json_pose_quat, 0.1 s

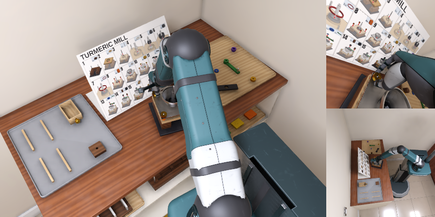R -95 -606 103, -1 0 -100, -26 -96 0, 7, tips 10 31 124, 21 61 126, 7 43 70. Base. Camera 261 133 1029, -29 -55 -78, -88 48 -1
{"arm": {"position": [-0.095, -0.606, 0.103], "rotation": [0.001, 0.991, -0.133, -0.003], "gripper": 0.007, "thumb": [0.010, 0.031, 0.124], "index": [0.021, 0.061, 0.126], "middle": [0.007, 0.043, 0.070]}, "base": [0.000, 0.000, 0.000]}

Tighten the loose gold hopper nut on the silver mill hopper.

{"arm": {"position": [-0.095, -0.605, 0.102], "rotation": [0.000, 0.991, -0.132, -0.002], "gripper": 0.000, "thumb": [0.019, 0.046, 0.119], "index": [0.018, 0.047, 0.121]}}
